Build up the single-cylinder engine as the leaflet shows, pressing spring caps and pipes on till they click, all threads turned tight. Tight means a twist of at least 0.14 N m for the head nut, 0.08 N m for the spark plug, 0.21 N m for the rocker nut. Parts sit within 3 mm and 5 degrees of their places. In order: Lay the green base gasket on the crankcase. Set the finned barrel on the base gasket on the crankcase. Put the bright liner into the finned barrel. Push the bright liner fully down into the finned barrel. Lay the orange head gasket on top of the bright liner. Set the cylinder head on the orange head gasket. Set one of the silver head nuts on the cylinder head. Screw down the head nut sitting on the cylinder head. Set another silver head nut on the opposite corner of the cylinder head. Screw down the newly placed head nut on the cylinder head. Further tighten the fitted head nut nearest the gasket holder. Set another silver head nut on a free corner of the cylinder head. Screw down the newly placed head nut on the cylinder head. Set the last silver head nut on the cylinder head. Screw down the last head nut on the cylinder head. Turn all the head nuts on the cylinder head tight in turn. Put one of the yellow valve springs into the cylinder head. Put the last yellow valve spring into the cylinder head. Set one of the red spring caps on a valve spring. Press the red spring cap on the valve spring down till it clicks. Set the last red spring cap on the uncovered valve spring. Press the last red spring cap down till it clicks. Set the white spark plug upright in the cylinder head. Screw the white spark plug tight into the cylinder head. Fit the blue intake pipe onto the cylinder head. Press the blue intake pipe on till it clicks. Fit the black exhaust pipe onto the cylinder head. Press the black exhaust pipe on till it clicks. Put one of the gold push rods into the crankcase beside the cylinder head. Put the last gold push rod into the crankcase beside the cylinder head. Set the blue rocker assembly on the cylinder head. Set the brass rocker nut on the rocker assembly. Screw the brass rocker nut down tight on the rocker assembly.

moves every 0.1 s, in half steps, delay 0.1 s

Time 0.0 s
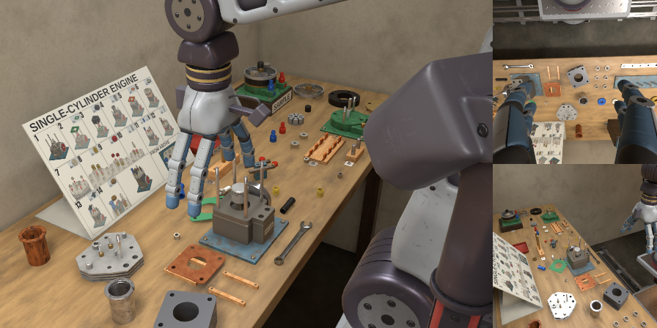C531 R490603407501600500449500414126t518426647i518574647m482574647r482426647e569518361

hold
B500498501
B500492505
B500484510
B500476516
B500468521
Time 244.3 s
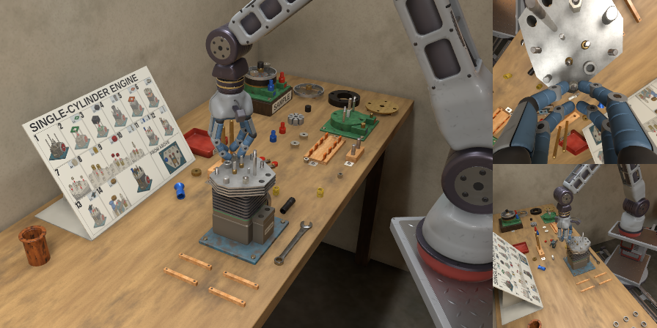C531 R494646503501600500405500469012t518485647i518513647m482508647r482493647e562529467

Rt500527485i500462476m500465475r500534475
Rt500540471i500447452m500451451r500548451
Rt500542467i500446445m500450445r500550445
Rr500549447
R500500500t500540468i500446446m500451447
Rt500540469
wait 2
R504500501500534500500
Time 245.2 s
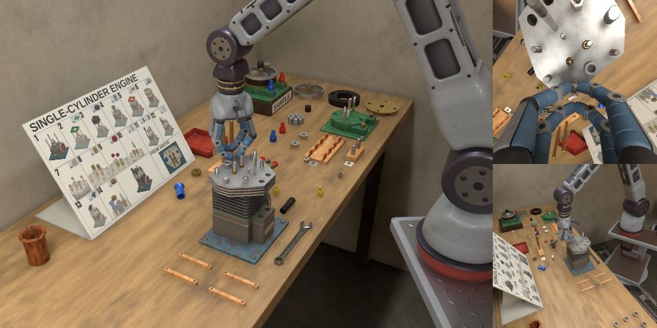C531 R494646503500600500404500471005t518489645i518510645m482505645r482496644e562529467

R511500502500564500500
R512500501500568500500
R510500500500556500500
R507500500500546500500
R506500499500540500500
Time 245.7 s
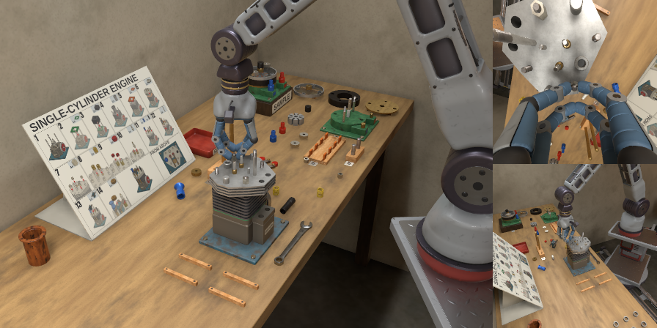C531 R496646503500600500402500519005t518489645i518510645m482505645r482496644e564528467

R506500499501536498500
R506500499501532498500
R503500499500520500500
hold
R500500500500502500500
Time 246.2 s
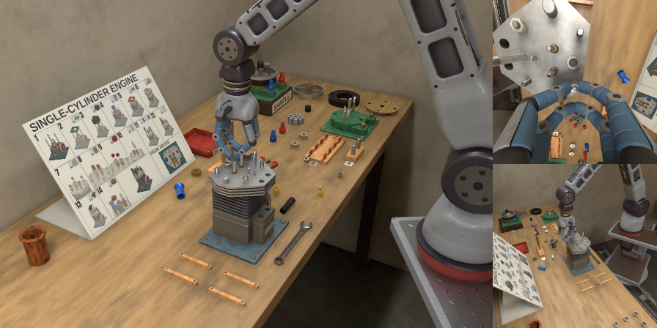C531 R497646502500600500408500540005t517489645i518510645m482505645r482496644e565528467

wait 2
Rt501532479i500454463m500458463r500542464
R500500500500498500500t500512495i500481491m500482491r500517491
Rt500499500i500500501m500499500r500501500
R500500500498496499500m500501500r500499500
R500500500498492499500t500500499i500500499
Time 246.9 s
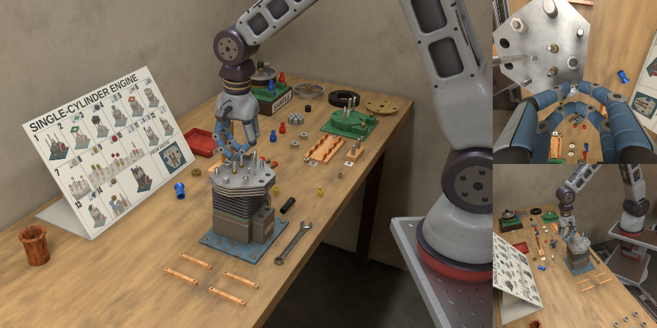C531 R497646502500600500408500539009t517487646i518512646m482506646r482494646e565528467

R499502502500486500500t500500499i500500499r500500499
R496502502500468500500t500498499i500502499m500501499r500499499
R492500502501446498500t501493500i500506500m500508500r500492500
R487500501501416498500t501491501i500508500m500511501r500489501
R482500497502392501500t501494501m500510501r500489501
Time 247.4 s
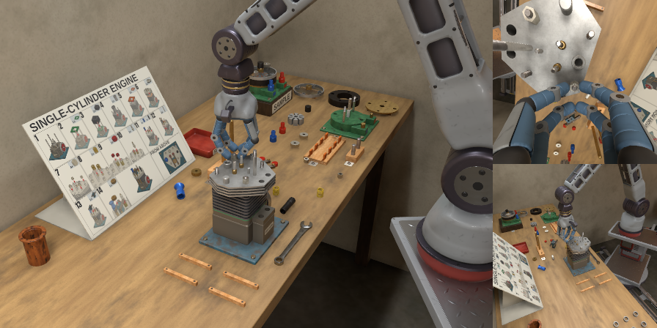C531 R496646503501600500400501500021t518481645i518517646m482513646r482488645e563528467

R482502495501380503500t500498501i500503500m500507500r500493501
R484500491498384503500t500501501i500501501m500503500r500496501
R491500496499424502500t500499501i500501501
Rt500499500i500500501r500501500
Rt500510496i500484494m500485494r500516494
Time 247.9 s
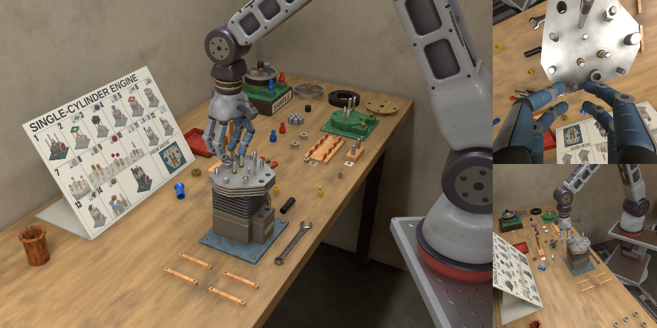C531 R492646502499600499428499431026t518479646i518521647m482519646r482481647e562529467

Rt500519492i500472487m500473487r500527487
Rt500524489i500466482m500466482r500533482
Rt500528483i500459470m500463473r500537472
Rt500528483i500459469
Rt500525486i500463475m500469479r500532478
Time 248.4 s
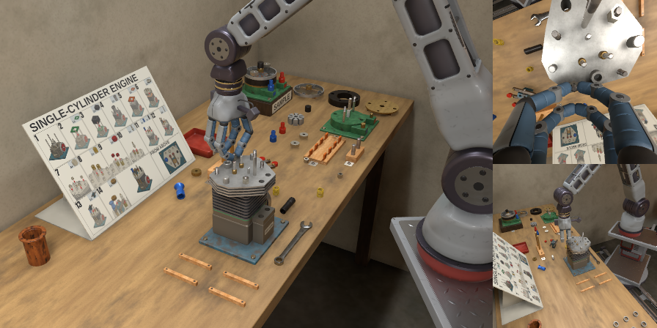C531 R492646502499600499428499431007t518488643i518511644m482505642r482495642e562529467

Rt500519490i500469482m500475486r500525485
Rt500514494i500476488m500481491r500519491
Ri500475487r500519490
R500500500500504500500r500520489
R505500503501532498500
R508502506501560498500
R508502506501566498500
R509500504498556499500t501520490i500469482m500475484r500526484
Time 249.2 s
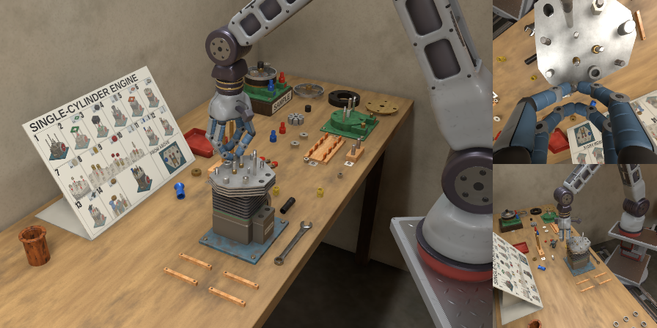C531 R494646503500600500407500463007t517488644i518511644m482505642r482495642e562529467

R508500503498546499500t501524486i500464476m500470478r500531478
R506502502500540500500t501528482i500460470m500465473r500535472
R506502502500538500500t501531479i500455463m500461467r500539466
R506500502500534500500t501534475i500453458m500458462r500542461
R503500499500520500500t501536473i500451454m500457458r500544457
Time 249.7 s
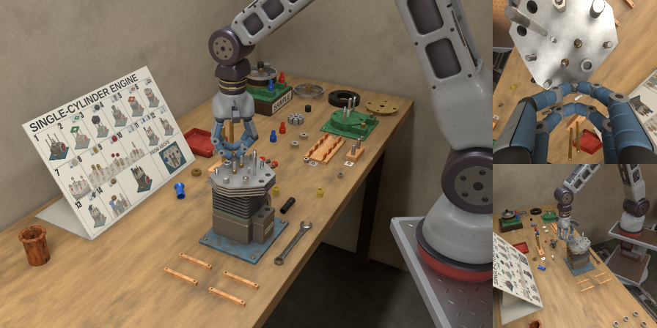C531 R495646503500600500400500495006t518489643i518511644m482504642r482495642e563529467

Rm500457459
R500500500500502500500t501535474i500451455
hold
hold
Rt501528482i500459469m500465472r500536471
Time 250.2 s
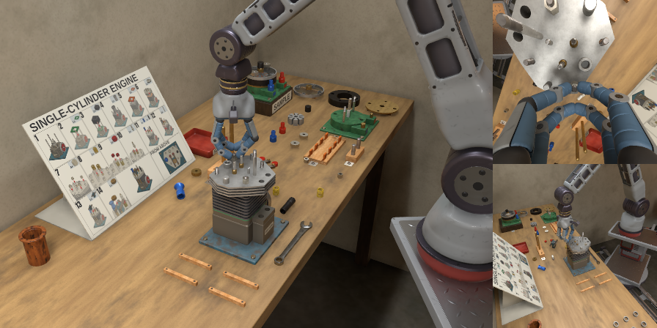C531 R495646503500600500400500496006t518489643i518511644m482504642r482495642e563529467

R500500500500500500500t500510495i500483492m500486492r500515492
Rt500499500i500499500m500499500r500501500
Ri500501500m500500501r500499500
R500500500500498500500m500500499
R500500500500496500500t500500499m500500499r500500499
R498500499500492500500t500499499i500501499m500501499r500500499
R497500501500488500500
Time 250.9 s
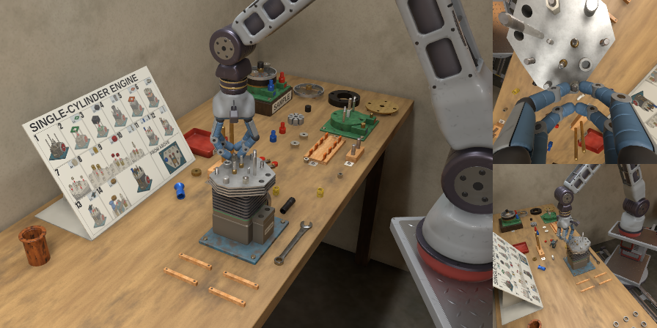C531 R495646503500600500400500493012t517486643i518514644m482507642r482492643e563529467

R496500499500478500500t500499500
R496500499500470500500
R497500498500478500500
Ri500500501m500501500r500499500
R500500500t501498502i500503502m500507503r500492503
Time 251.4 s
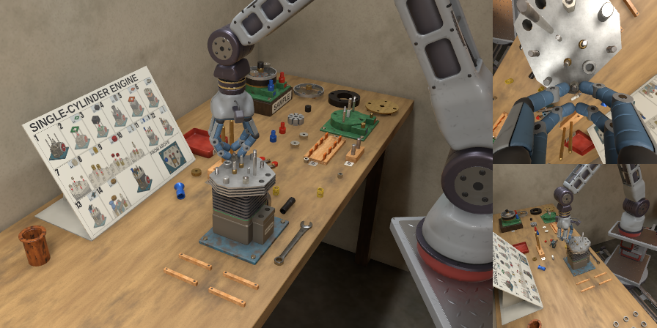C531 R494646503500600499403500477013t517485643i518514644m482508642r482492642e563529467

Rt501497502i500504502m500510503r500490503
Rt501497503i500504502m500510504
Rt500497502i500501501m500503502r500498502
Rt500502501i500497501m500498501r500502501
Rt500503501
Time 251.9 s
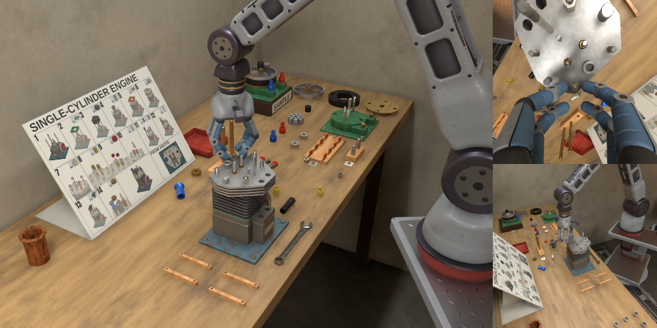C531 R495646503500600499403500477018t518483646i518517646m482515646r482485646e563529467

Rt500504500i500496500m500496500r500504500
Rt500505500i500495500m500496500r500504500
Rt500505500i500495500m500496500
Rt500505500m500496500r500504500
Rt500499500i500501500m500496501r500504501
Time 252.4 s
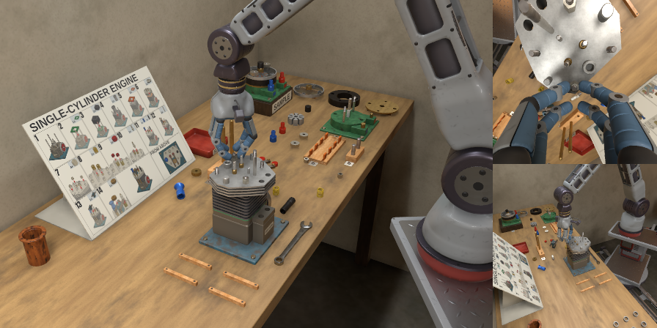C531 R495646503500600499403500477010t518487647i518513647m482511646r482489646e563529467

Rm500496500r500504500
Rm500495500r500505500
Rt500509497i500488495m500489495r500511495
Rt500527486i500464478m500467477r500534477
Rt500540472i500449456m500452454r500548454
Rt500542466i500446447m500450446r500550446
Rm500451447
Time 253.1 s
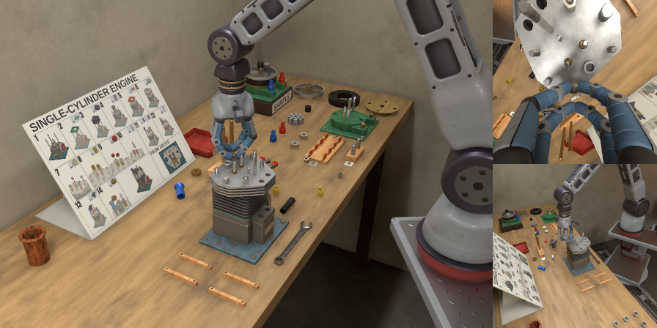C531 R495646503500600499403500477005t518490645i518511645m482504644r482496645e563529467

Rt500541467m500451448r500549448
Rt500540468
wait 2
R504500501500532500500
R509500501500564500500
R509500501500570500500
R507500500500558500500
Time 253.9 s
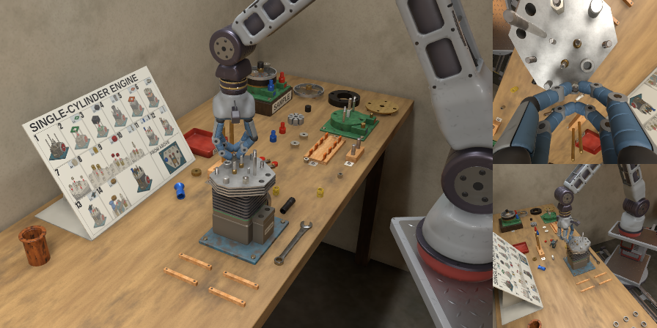C531 R496646503500600499400500504005t517490645i518511645m482504644r482496644e564528467

R506500499500548500500
R504500501500542500500
R504500501500538500500
R504500501500534500500
R502500501500524500500
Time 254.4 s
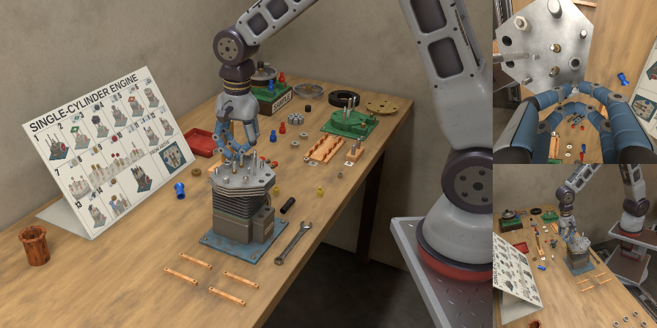C531 R498646502500600499409500541005t516490645i518511645m482504644r482496644e565528466

hold
hold
Rt503533478i499454464m500458464r500542464
Rt501512495i499481492m500483491r500517491
Rt500499500i500500501m500499500r500501500
Rm500501500r500499500
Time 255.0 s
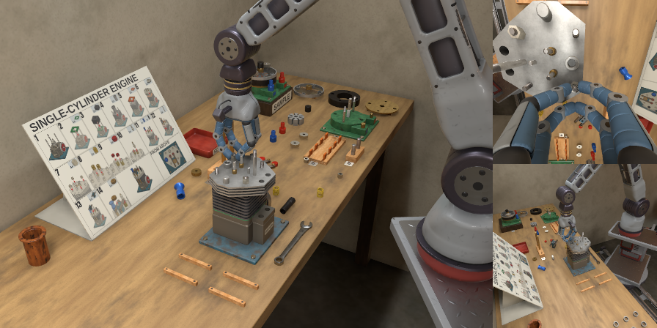C531 R498646502500600499412500547008t515488646i518512646m482505645r482494645e565528467

Rt500500499i500501499
Rt500501499i500501499m500500499r500500499
R500502500501500498500t500499499i500503499m500501499r500499499
R500500500t501494500i500507500m500508500r500492500
Rt502490501i500509500m500512501r500488501
Rt503489501i500506500m500512501
